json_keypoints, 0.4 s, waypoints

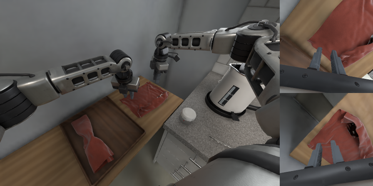R 528 -299 73, -2 7 -100, -99 13 3, 23. L 468 -113 66, 13 -10 -99, -58 -81 1, 24. Base. Head -22 45. Camera 115 -31 444, 66 -27 -71, -37 -93 0
{"right": {"points": [529.7, -307.1, 193.1, 548.9, -301.4, 72.8, 506.3, -295.8, 74.0]}, "left": {"points": [452.7, -101.0, 184.2, 455.7, -130.9, 66.0, 481.2, -95.5, 65.8]}, "base": [0.0, 0.0, 0.000], "head": [-0.384, 0.785]}

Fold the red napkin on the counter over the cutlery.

{"right": {"points": [575.4, -280.5, 170.2, 598.8, -282.0, 50.3, 555.7, -266.0, 50.5]}, "left": {"points": [482.8, -77.2, 164.5, 489.6, -104.3, 45.8, 506.4, -64.1, 45.6]}, "base": [0.1, 0.0, 0.000], "head": [-0.383, 0.785]}
